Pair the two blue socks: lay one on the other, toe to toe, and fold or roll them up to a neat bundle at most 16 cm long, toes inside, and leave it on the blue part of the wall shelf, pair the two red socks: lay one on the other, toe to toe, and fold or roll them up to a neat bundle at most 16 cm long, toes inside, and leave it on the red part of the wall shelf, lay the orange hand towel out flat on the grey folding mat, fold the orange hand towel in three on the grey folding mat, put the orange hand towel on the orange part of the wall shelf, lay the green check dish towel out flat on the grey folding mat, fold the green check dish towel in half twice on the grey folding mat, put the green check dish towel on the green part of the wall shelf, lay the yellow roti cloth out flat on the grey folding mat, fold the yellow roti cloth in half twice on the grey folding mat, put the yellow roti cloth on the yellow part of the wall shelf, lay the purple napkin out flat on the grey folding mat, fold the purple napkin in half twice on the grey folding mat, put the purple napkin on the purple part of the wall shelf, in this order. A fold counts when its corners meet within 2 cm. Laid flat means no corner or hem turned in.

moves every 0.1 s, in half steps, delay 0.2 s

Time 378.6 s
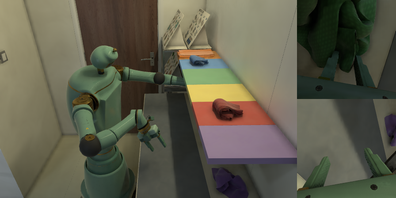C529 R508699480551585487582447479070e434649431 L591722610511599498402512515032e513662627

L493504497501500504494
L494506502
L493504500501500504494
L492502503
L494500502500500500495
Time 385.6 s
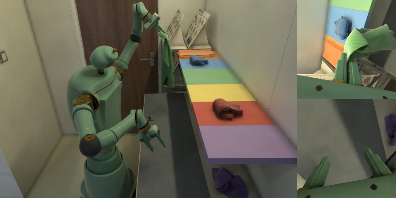C529 R508699480551585487582447479070e434649431 L523579625571570499430571501002e472596671

hold
hold
hold
hold
hold
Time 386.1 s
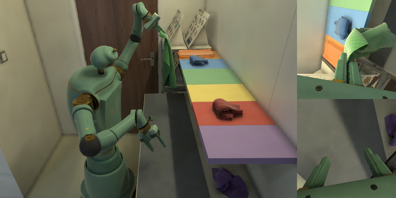C529 R508699480551585487582447479070e434649431 L523579625571570499430571501002e472596671

hold
hold
hold
hold
hold
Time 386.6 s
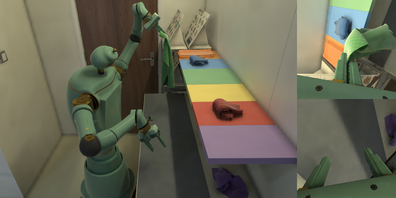C529 R508699480551585487582447479070e434649431 L523579625571570499430571501002e472596671

hold
hold
hold
hold
hold
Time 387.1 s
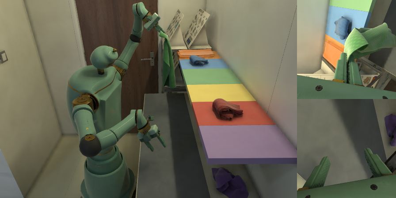C529 R508699480551585487582447479070e434649431 L523579625571570499430571501002e472596671

hold
hold
hold
hold
hold
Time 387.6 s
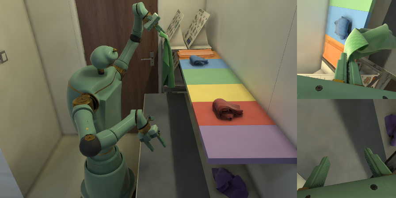C529 R508699480551585487582447479070e434649431 L523579625571570499430571501002e472596671

hold
hold
hold
hold
hold
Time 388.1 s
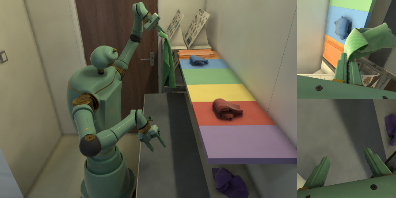C529 R508699480551585487582447479070e434649431 L523579625571570499430571501002e472596671

hold
hold
hold
hold
hold
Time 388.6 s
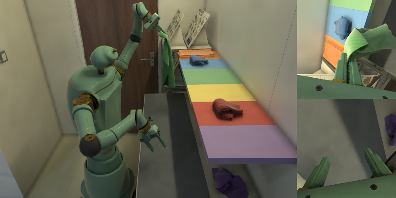C529 R508699480551585487582447479070e434649431 L523579625571570499430571501002e472596671

hold
hold
hold
hold
hold
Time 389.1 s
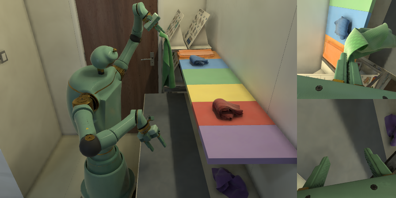C529 R508699480551585487582447479070e434649431 L523579625571570499430571501002e472596671

hold
hold
hold
hold
hold
hold
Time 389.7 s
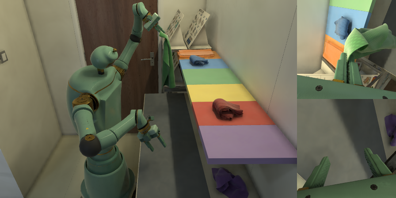C529 R508699480551585487582447479070e434649431 L523579625571570499430571501002e472596671

hold
hold
hold
hold
R499496506503500498500 L500502500506506498500
R498494511508500497500 L500504500515514497500
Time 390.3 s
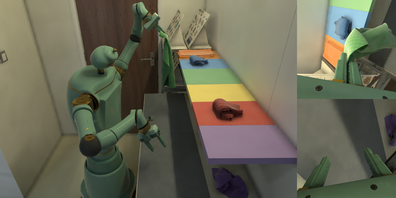C529 R508699480552585487582447479070e434649431 L523579625572570499430572502002e472596671

R499494513509498499500 L498504501518516497500e498502504
R499494513510498497500 L498504501519516499500
R498494514509498496500 L498502501519518499500
R497494517509498496500 L500502503519520499500
R500492517509500496500 L500504503520520498500
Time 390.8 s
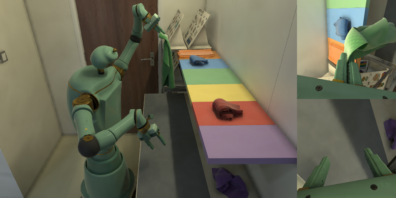C529 R507698484554584495581446475070e433650431 L523580625573569499434570525002e472597671

R501490519509500496500 L500504503520518498500e498502504
R500492520512498496500 L500504503523520498500
R500492520512498496496 L498504501523520498500
R498492521512498496500 L498504501522520496500
R498492524512498496500 L500504500523522498500e499506506
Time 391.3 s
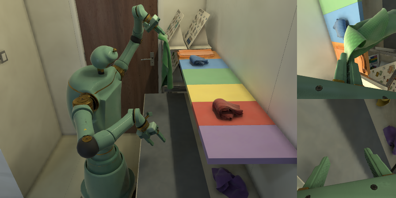C529 R508696490557582504579446470066e432650430 L523582625574567500442563552002e473599673

R499490526512498496500 L500504503523522498500
R500490527514498495500 L498502501523522498500
R501490529516498496500 L501504502525522497500e499504506
R499490530520498498500 L501506502528522497500
R495488533520498498500 L498504501528524497500
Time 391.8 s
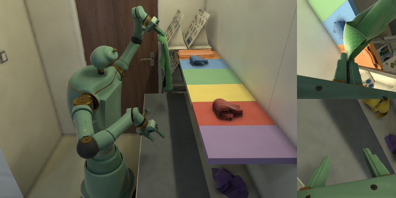C529 R508693497560578517578448464066e432651430 L523583625575566500457549576002e473601674

R494488536520496498500 L498504501526524499500
R495488538520496498500 L500504503526522499500e499506506
R496488540522498496495 L500504503528524497500
R498488541522498496500 L498504504528524497500
R499490540522496496494 L500504503528524497500e499506506
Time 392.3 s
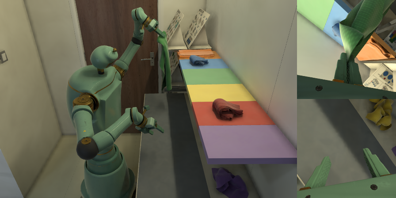C529 R507691506561573531577454457066e431653430 L523585626576565499476529592002e474603675

R500490542522496496500 L500506503529524496500
R499488543523496498500 L497506502528524497500
R499490543523496498500 L497506502528522497500e499506506
R500490542523496498500 L498506501529522496500
R501490546525496497500 L498504501529522496500
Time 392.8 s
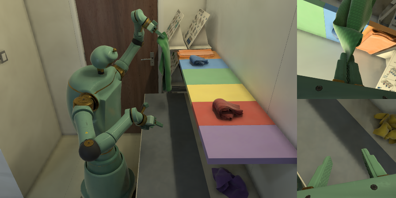C529 R507688519561562550578463450060e433656432 L523587626578562499501500600002e475605676

R501490549525494497500 L501504502529522499500e502506503
R499490550525494497500 L502504503529522499500
R498490548525496497500 L501504504528522497500
R498494548526496499500 L500506503528522497500e502510506
R499496547526494499500 L500506503528522497500
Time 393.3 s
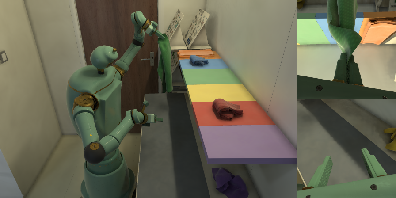C529 R507686533560547565580474446060e437663434 L523588627579561499522473594002e476607677

R498492546523494498500 L500506503528522497500e497508507
R499490543522496496500 L498506501528522497500
R499490543522498496500 L498506501528520497500
R499492543519496499500 L500506500528520497500
R499490540516496498500 L500504500526520499500e496504505
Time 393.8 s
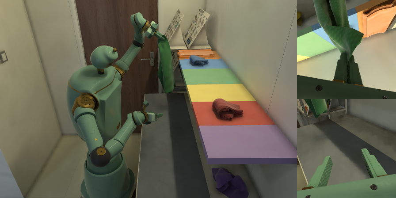C529 R507684546557530576582485445060e441674440 L523590627581559499539448576002e476609679

R498490538516498498500 L500504503526518499500
R497490537516498498500 L498502504525518497500
R498494536516496498500 L498504501525518497500
R502494533515496497500 L501506502525516497500e496504505
R503494532513498498500 L500504503523516498500
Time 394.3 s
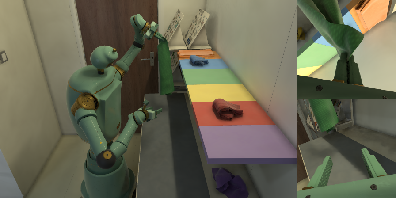C529 R507682555555519581583491445060e444684447 L523592628582558499548433556002e477611679

R499494530513498498500 L497502502522516499500
R498494531514496499500 L500504503522516499500
R501494529513498501500 L501502502520516498500
R502494530512498499500 L500502503520514498500
R501496529510498497500 L497502502520514498500
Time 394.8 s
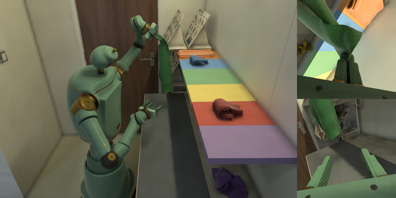C529 R508680565553506585585498447060e446693455 L524593628583556499554421530002e477613680

R499496526510498497500 L498502501519512499500
R499498516507498500500 L500502500512508499500
R501498504
hold
hold
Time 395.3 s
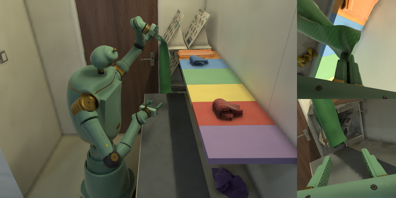C529 R508680569552501586586501448060e447697460 L524594629583556499555418516002e478614681

L498498501
hold
hold
hold
hold
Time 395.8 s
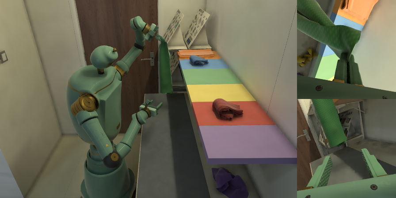C529 R508680569552501586586501448060e447697460 L524594629583556499555418517002e478614681

hold
hold
hold
hold
hold
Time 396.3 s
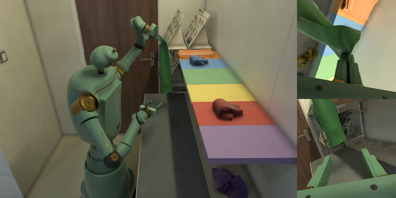C529 R508680569552501586586501448060e447697460 L524594629583556499555418517002e478614681

hold
hold
hold
hold
hold
